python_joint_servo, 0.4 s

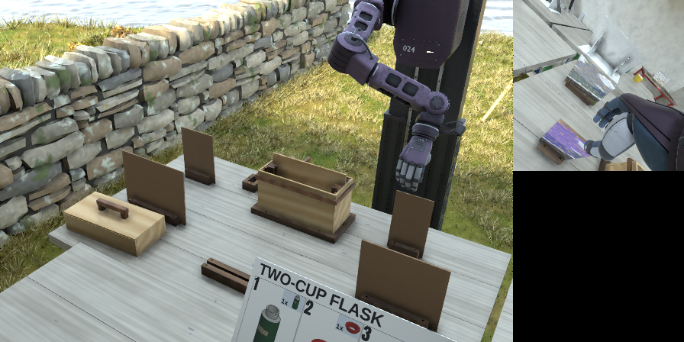R joints 80 -2 -112 92 -139 79 -70, 465 127 223, 0 0 -100, 100 -3 0, 30, tips 12 18 104, 18 61 105, 3 61 105, -11 62 103, -24 63 92. Torso joints 815. Base. Camera 1641 364 893, -74 -45 -49, -52 85 1
arm.servo_j([1.389, -0.032, -1.950, 1.599, -2.424, 1.382, -1.222])
arm.gripper.move(0.030)
arm.move_thumb(0.012, 0.018, 0.104)
arm.move_index(0.018, 0.061, 0.105)
arm.move_middle(0.003, 0.061, 0.105)
arm.move_ring(-0.011, 0.062, 0.103)
arm.move_little(-0.024, 0.063, 0.092)
torso.move(0.815)
base.move(0.000, 0.000, 0.000)

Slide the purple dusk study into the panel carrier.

arm.servo_j([1.330, -0.028, -1.936, 1.584, -2.504, 1.395, -1.234])
arm.move_index(0.018, 0.060, 0.105)
arm.move_ring(-0.011, 0.061, 0.103)
arm.move_little(-0.023, 0.063, 0.092)
